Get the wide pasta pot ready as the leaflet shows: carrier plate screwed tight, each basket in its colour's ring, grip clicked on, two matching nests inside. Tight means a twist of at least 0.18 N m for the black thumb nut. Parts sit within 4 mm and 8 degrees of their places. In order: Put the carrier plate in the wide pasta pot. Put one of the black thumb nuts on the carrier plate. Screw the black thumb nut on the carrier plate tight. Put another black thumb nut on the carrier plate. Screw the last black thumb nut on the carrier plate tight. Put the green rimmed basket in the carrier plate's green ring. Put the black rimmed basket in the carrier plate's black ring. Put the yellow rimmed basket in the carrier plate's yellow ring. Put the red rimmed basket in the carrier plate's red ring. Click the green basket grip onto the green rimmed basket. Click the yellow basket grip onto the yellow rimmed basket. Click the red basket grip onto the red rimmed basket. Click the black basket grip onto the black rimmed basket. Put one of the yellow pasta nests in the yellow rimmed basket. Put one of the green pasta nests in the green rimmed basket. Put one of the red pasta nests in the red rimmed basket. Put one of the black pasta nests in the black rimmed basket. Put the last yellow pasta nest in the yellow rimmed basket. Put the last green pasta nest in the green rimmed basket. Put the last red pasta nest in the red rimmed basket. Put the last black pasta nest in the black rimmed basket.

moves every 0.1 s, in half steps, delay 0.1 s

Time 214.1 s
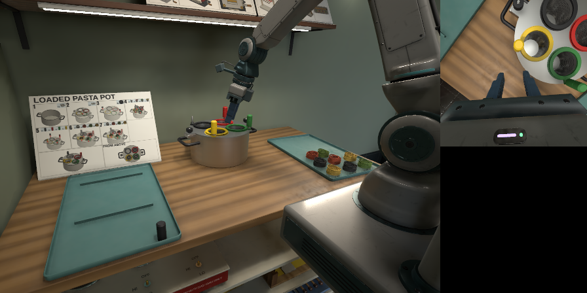C521 R509556438472596510524497597037e575447382

R478510395499462503500
R474512397499462503500
R473514399499462503500
R470514401497462504500
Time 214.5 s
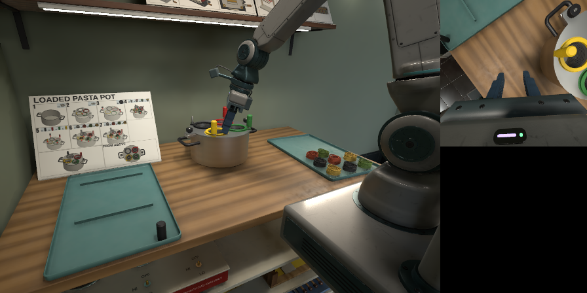C521 R504559417469595502497497600037e577445377

R466516403497462504500
R464520407497460504500
R463522409497460504500
R460524413497462504500
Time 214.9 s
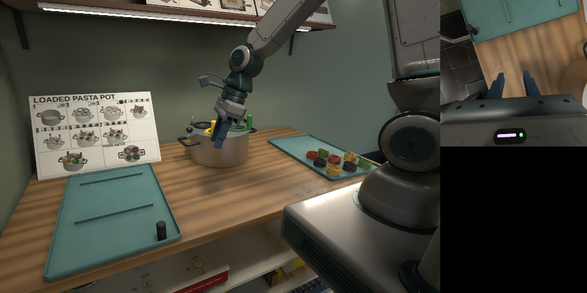C521 R496562397467594491469498595037e575446377

R459526415496462502500
R455530417496462502500
R452536419496462502500
R447544419496464502500
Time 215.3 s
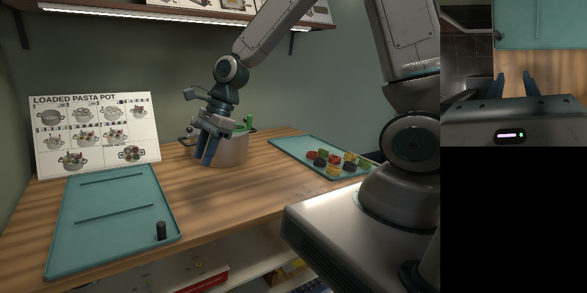C521 R487569379470594481445500583037e566450381

R445552422496470502500
R441558429496476502500e419546512
R446560439497482504500
R455556453499490503500
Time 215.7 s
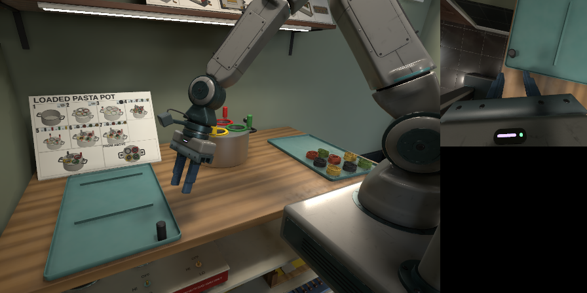C521 R476581364474593473430501571037e550460384

R470546470500496500500
R483532484500498500500
R491518495
R497506499
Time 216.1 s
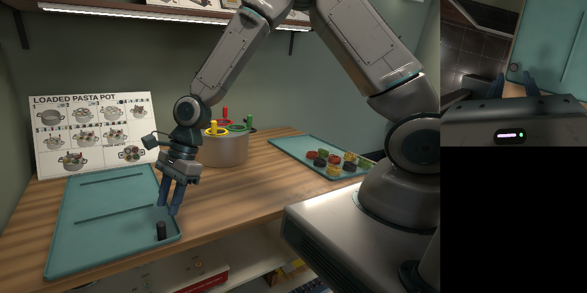C521 R471588360474593473428501570037e542465384

hold
hold
hold
R501500502
hold
